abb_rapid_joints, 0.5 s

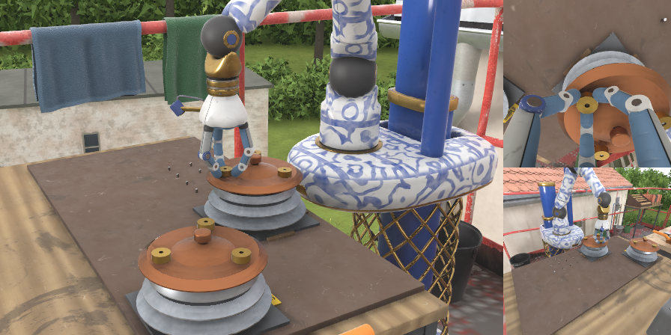R joints -46 21 -36 113 16 51 164, 452 111 932, 0 1 -100, -96 -30 0, 22, tips 0 -18 146, 16 8 146, -18 10 147. Torso joints 494. Base. Camera 955 1092 1361, -46 -81 -36, -87 50 0
MoveAbsJ [-46.0,20.8,-36.2,112.6,16.1,51.4,164.3], vmax, fine, tool0;
g_MoveTo 21.8;
Set_thumb [0.0,-18.1,145.8];
Set_index [16.2,7.6,145.9];
Set_middle [-18.2,9.9,146.7];
Set_torso [494.0];
Set_base [0.0,0.0,0.0];

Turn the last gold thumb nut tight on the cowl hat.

MoveAbsJ [-40.8,19.5,-29.6,112.5,12.7,51.3,135.9], vmax, fine, tool0;
g_MoveTo 31.2;
Set_thumb [0.0,-22.5,146.1];
Set_index [19.9,10.7,145.8];
Set_middle [-21.8,11.6,146.8];
Set_base [0.0,-0.1,0.0];
